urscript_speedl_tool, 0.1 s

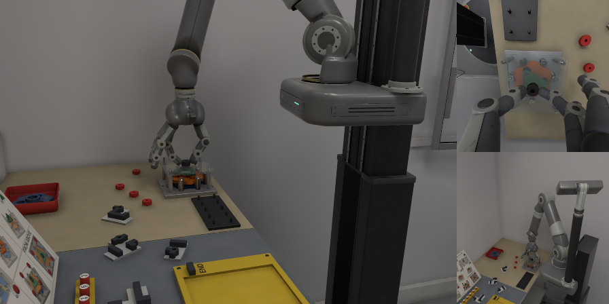R -120 373 1226, 0 100 0, -96 0 -26, 22, tips 0 -24 176, 30 94 176, 0 21 178, -30 94 176. Base. Camera 467, 0 28 96, 100 -2 0

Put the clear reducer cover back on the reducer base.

speedl(in_tool([0.000, 0.000, -0.029, 0.00, 0.00, 0.00]), a=5)
rq_move(212)
set_thumb([0.000, -0.021, 0.002])
set_index([0.000, 0.000, 0.000])
set_middle([0.000, 0.018, 0.003])
set_ring([0.000, 0.000, 0.000])
set_base([0.000, 0.000, 0.00])
